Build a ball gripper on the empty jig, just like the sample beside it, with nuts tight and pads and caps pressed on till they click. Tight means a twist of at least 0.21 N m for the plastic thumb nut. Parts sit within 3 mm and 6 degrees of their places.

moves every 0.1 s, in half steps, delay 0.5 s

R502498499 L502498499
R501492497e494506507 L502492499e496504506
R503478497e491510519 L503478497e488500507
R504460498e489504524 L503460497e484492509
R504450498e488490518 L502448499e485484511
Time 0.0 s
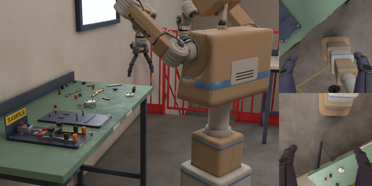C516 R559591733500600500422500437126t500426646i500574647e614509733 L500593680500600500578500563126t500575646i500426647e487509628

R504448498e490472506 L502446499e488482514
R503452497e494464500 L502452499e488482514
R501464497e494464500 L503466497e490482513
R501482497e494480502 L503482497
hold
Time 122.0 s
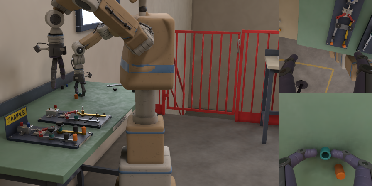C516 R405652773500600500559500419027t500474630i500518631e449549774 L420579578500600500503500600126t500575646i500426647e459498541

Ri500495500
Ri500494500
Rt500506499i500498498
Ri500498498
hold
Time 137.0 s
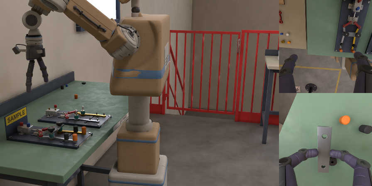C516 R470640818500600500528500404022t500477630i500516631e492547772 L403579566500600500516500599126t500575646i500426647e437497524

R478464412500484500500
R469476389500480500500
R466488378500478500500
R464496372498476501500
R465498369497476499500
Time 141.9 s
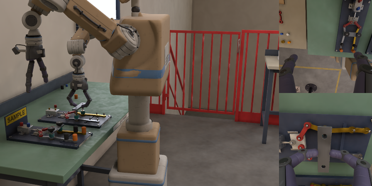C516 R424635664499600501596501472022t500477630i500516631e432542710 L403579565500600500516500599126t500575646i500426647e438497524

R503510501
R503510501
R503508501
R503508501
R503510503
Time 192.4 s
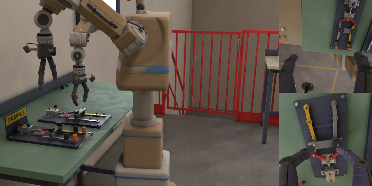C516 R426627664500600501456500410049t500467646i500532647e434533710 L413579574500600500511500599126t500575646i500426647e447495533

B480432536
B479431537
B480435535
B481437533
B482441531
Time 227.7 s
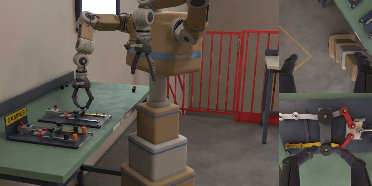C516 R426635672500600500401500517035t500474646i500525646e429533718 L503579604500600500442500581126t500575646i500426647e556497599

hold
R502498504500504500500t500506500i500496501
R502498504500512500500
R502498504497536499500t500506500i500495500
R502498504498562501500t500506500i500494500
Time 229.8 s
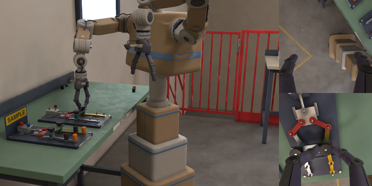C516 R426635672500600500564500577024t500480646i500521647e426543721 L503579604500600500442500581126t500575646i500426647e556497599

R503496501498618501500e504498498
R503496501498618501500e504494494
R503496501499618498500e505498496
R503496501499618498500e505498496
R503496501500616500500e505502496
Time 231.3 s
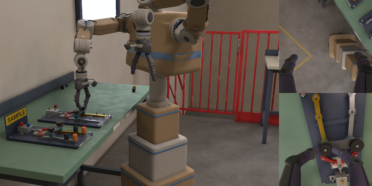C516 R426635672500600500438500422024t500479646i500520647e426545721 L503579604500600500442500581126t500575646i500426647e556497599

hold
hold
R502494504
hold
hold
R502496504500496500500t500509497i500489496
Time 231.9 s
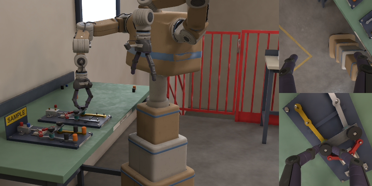C516 R426635672500600500422500437024t500480646i500520647e426546722 L502579604500600500442500581126t500575646i500426647e556497599

R502496504500488500500t500503499i500496499
R502494504500464500500t500499500i500501500
R502494504500436500500t500497500i500503500e504482494
R501496502500410500500t500495500i500504500
R502498504500394500500
R502498504500386500500
R500498504500384500500e507474491
R500496504500382500500
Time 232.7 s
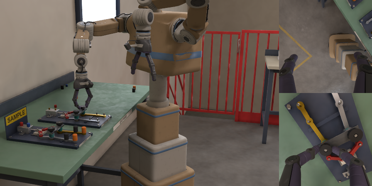C516 R426635672500600500434500425027t500479646i500522647e426544722 L503579604500600500442500581126t500575646i500426647e556497599

R500496504500384500500
R502496504500382500500
R502498504500382500500
R502496504500382500500e507496495
R502498504500384500500e501504497
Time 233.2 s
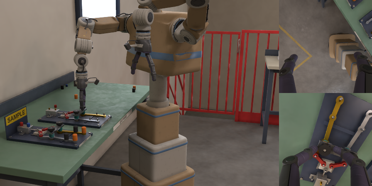C516 R426635672499600500523500403035t500474646i500525647e427538720 L503579604500600500442500581126t500575646i500426647e556497599

R500498504500384500500i500500499e499506498
R500498504500384500500e505500496
R502498504500382500500e503502497
R502496504500384500500e501504497
R501496502500384500500e505506496
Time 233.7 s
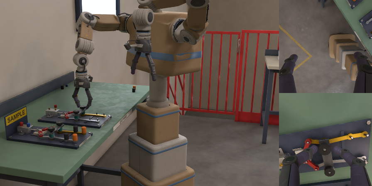C516 R426635672500600500596500471035t500474646i500525647e428535719 L503579604500600500442500581126t500575646i500426647e556497599

R501498502500382500500e502504495
R502498504498384501500e502504499
R502496504498382501500e500502500
R502498504500382500500e505504496
R502498504500382500500e503504497
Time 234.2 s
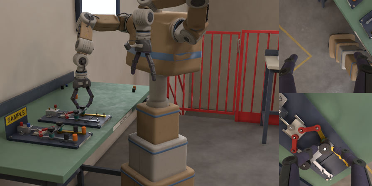C516 R426635672500600500574500567035t500474646i500525646e428535719 L503579604500600500442500581126t500575646i500426647e556497599

R499496503500382500500e500500496
R500498504500384500500e501504497
R502498504500384500500e503504497
R502498504500382500500e505502496
R501496502498382501500
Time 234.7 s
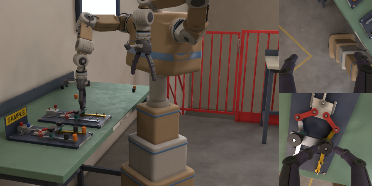C516 R426635672500600500481500598035t500474646i500525646e428535719 L503579604500600500442500581126t500575646i500426647e556497599

R502496504498392501500
R502496504500430500500
R500498504500470500500
hold
hold
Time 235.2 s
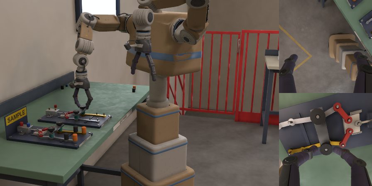C516 R426635672500600500406500534035t500474646i500525646e429534719 L503579604500600500442500581126t500575646i500426647e556497599

hold
hold
R502496504500504500500t500506499i500496500
R502496504500512500500
R502498504500536500500t500506500
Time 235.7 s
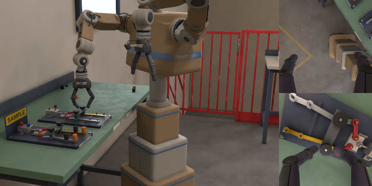C516 R426635672500600500400500492035t500474646i500525646e430532718 L503579604500600500442500581126t500575646i500426647e556497599

R502498504500562500500t500504500i500501500
R501498502500588500500t500503499i500493498
R501498502500604500500t500512495i500479492
R500498504500616500500t500521490i500467485
R502498504498618501500t500523489i500466483
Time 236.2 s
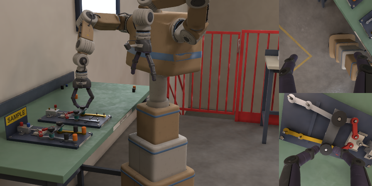C516 R426635672500600500400500503028t500479646i500523647e429533718 L503579604500600500442500581126t500575646i500426647e556497599

R502496504498618501500t500523489i500466483
R502496504500616500500i500466484
R502496506500618500500
R504496505500616500500e501516497
R504496505500616500500e504506498
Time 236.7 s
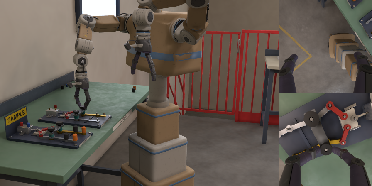C516 R426635672500600500441500581023t500481645i500521646e427539720 L502579604500600500442500581126t500575646i500426647e556497599

R503496503500616500500
R503496503500618500500e507502495
R504496505500616500500e506498498
R505496502498618501500e504496498
R505496502498616501500e503500497
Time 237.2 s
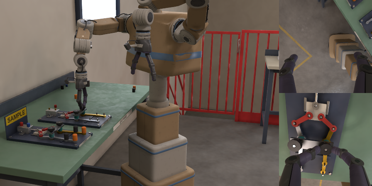C516 R426635672500600500528500596023t500481645i500520646e426543721 L502579604500600500442500581126t500575646i500426647e556497599

R505496502499616498500e505498496
R505496502499616498500e505498496
R505496502500618500500
R505496502500612500500e505504496
R504496500497596499500
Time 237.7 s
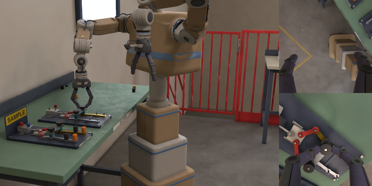C516 R426635672499600500599501514023t500481645i500520646e426543721 L502579604500600500442500581126t500575646i500426647e556497599

R504496500498576501500e505494496
R504496500500564500500
R504494500500562500500
R503496501499564498500e503498497
R503496501497560499500
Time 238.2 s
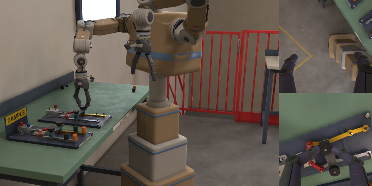C516 R426635672500600500567500426023t500480645i500520646e426544722 L502579604500600500442500581126t500575646i500426647e556497599

R500494500498546501500
R496496502498532501500
R496496502500524500500e505494491
R498496501500522500500
R501496502499520503500
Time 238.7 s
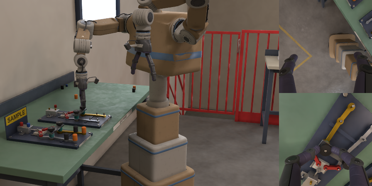C516 R426635673500600501523500403022t500481645i500519646e426544721 L503579604500600500442500581126t500575646i500426647e556497599

R501496502498522501500
R502498504500498500500
hold
hold
hold
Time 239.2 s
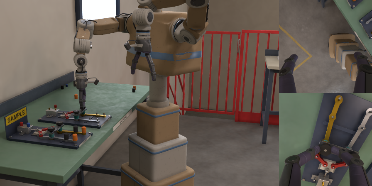C516 R426635672500600500498500400023t500480645i500519646e426543721 L503579604500600500442500581126t500575646i500426647e556497599

hold
R502496504500506500500
R502496504500512500500
R502498504500516500500
R500498504500516500500e504500498
R502496504500516500500
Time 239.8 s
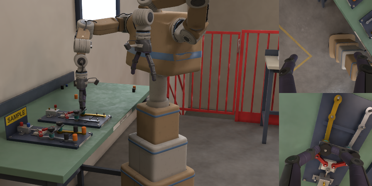C516 R426635672500600500497500400022t500481645i500519646e426544721 L503579604500600500442500581126t500575646i500426647e556497599

R502498504500498500500
hold
hold
hold
hold
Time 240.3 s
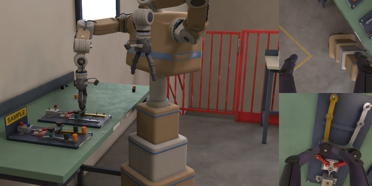C516 R426635672500600500488500401023t500481645i500520646e426544721 L503579604500600500442500581126t500575646i500426647e556497599

R502496504t500517493i500476490
Rt500505498i500493498
R502494504t500499500i500501500
Rt500497500i500503500e505490496
R502494504t500495500i500505500
R500490504t500494500i500506500
R500480506
R498472512i500502500
R490472528
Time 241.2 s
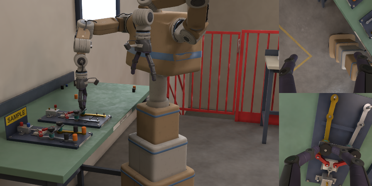C516 R426635672500600501490501401027t500478646i500522646e426543721 L503579604500600500442500581126t500575646i500426647e556497599

R480480552e465480541
R468492583e450474567
R461502608500502500500
R453506621
R453506621499504498500
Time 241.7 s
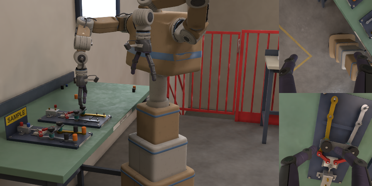C516 R425631675500600500490500401038t500472646i500527646e424539724 L503579604500600500442500581126t500575646i500426647e556497599

R451506622
R453508621502502499500
R452508624502502499500
R452508624
R452508624500502500500
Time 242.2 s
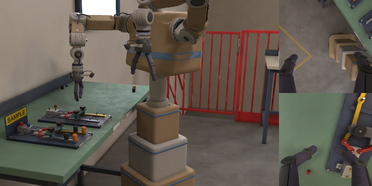C516 R415631700500600499488499401038t500472646i500527646e410536748 L502579604500600500442500581126t500575646i500426647e556497599

R452508624
R453506621502504499500e517502597
R453506621e522500588
R454508619
R454508619501502502500
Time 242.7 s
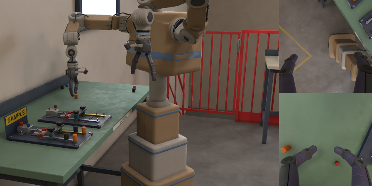C516 R404633728500600499487499401038t500472646i500527646e406537772 L502579604500600500442500581126t500575646i500426647e556497599

R453508621
R453506620501502502500
R453506621501502502500
R455506621503504501500
R453506621
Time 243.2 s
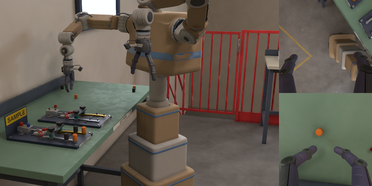C516 R390636762501600499484500401038t500472646i500527646e413538802 L502579605500600500442500581126t500575646i500426647e556497599

R454506619
R459506608503502507500
R464506595504502516500
R476504571504502514500
R486500545504500509500
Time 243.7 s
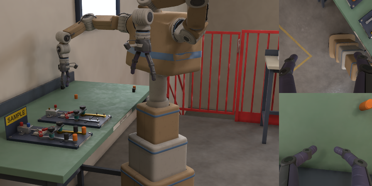C516 R377639794501600499482500402038t500472646i500527646e420541813 L502579605500600500442500581126t500575646i500426647e556497599

R493498520
hold
hold
R502496499
hold
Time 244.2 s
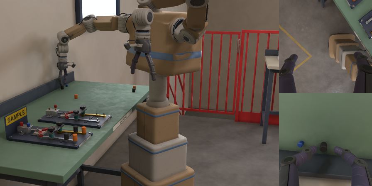C516 R369641815493600501481500402038t500472646i500527646e421543816 L502579605500600500442500581126t500575646i500426647e556497599

hold
hold
hold
R505496496
hold
R505496496
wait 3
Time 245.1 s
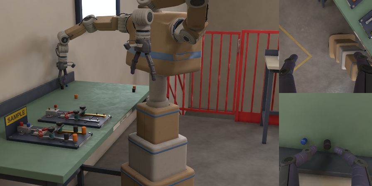C516 R368641816493600502481501402038t500472646i500527646e421543816 L502579605500600500442500581126t500575646i500426647e556497599

R501502497t500504500i500496500
R498510496
R498520496i500496500
R501524497t500504500i500496500
R503516501t500504500i500496500
Ri500496500
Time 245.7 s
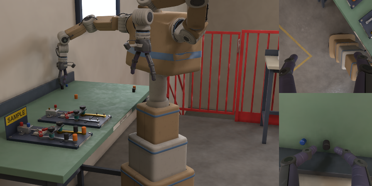C516 R368641816493600502481501402038t500472646i500527646e421543815 L502579605500600500442500581126t500575646i500426647e556497599

Rt500504500i500496500
R504496498t500504501i500496501
Ri500496501
Rt500504500i500496500
Rt500501500i500497500
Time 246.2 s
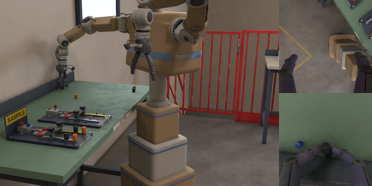C516 R368646815493600502481501402025t500479646i500521646e420546813 L502579605500600500442500581126t500575646i500426647e556497599

Rt500504499i500495498
R504492498t500506497i500491496
R507476495
R509456485499500498500t500507498i500491497
R521442463497502493500
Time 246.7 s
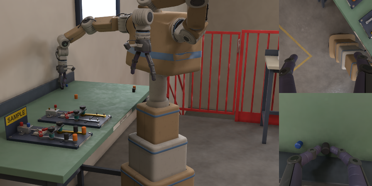C516 R368646815493600502481501402018t500483646i500517647e420545813 L502579605500600500442500581126t500575646i500426647e556497599

R534438436496500486500
R550458407497500488500t500506498
R559482388
R565494382
R566496379
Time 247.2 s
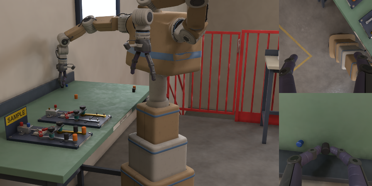C516 R368642814493600502481501402015t500484646i500516646e421544815 L502579605500600500442500581126t500575646i500426647e556497599

R567498376
R567498374
R567498376
R568498378e458496425
R569498376
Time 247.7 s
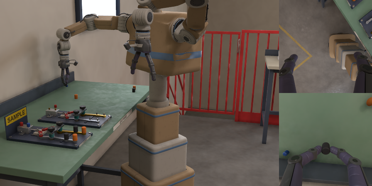C516 R382634788499600501480500402015t500484646i500516647e421541815 L502579605500600500442500581126t500575646i500426647e556497599

R566498379
R567498376
R566498377e474504381
R567498376e483504372
R565496380499502498500e495504370
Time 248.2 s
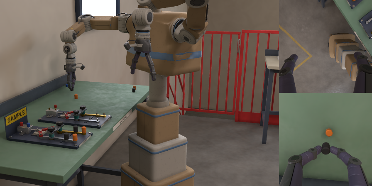C516 R398634757499600501480500402015t500484646i500516647e412540799 L502579605500600500442500581126t500575646i500426647e555497599

R565496380e507494362
R565498382e521488363
R565498382
R565498380
R563498382e555506382
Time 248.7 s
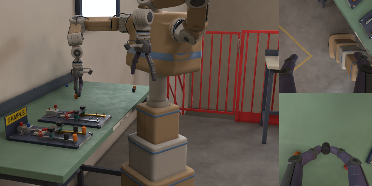C516 R412635729499600500480500402015t500484646i500516647e406541775 L502579604500600500442500581126t500575646i500426647e556497599

R562496385e568492387
R558496391e574492393
R552498402
R540502429
R526502459
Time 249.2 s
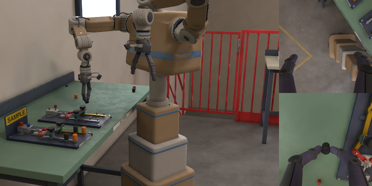C516 R428635697500600501480501402015t500484646i500516647e412541742 L502579604500600500442500581126t500575646i500426647e556496599

R510500483
R503498497
hold
hold
hold
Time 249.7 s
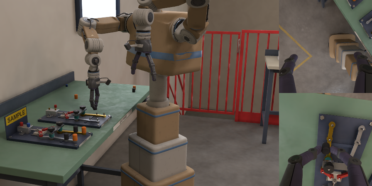C516 R443635670500600501479501402015t500484646i500516647e432541716 L503579604500600500442500581126t500575646i500426647e556497599

hold
R498498505
R497498508
hold
R500498506
hold
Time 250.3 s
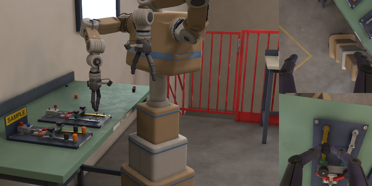C516 R444635668500600500480500402015t500484646i500516647e433542715 L503579604500600500442500581126t500575646i500426647e556497599

hold
R504498505502500506500
R509500505502500510500
hold
R504498505
hold
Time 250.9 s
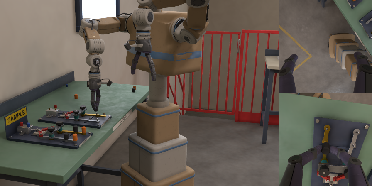C516 R443635669500600500480500402015t500484646i500516647e432542716 L503579604500600500442500581126t500575646i500426647e556497599

hold
hold
R501500502
R502502504
R502506504
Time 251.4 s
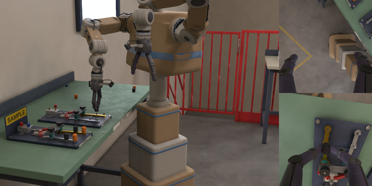C516 R444636669496600501480500402015t500484646i500516647e434542714 L503579604500600500442500581126t500575646i500426647e556497599

R502508504
R502510504
R502510504
R502510504
R500508504
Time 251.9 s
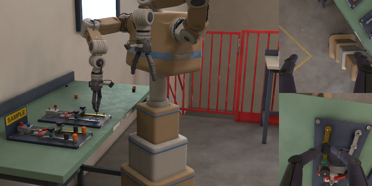C516 R444636669496600501480500402015t500484646i500516647e434542714 L503579604500600500442500581126t500575646i500426647e556497599

R500506504
hold
hold
hold
R502502504t500513494i500481492
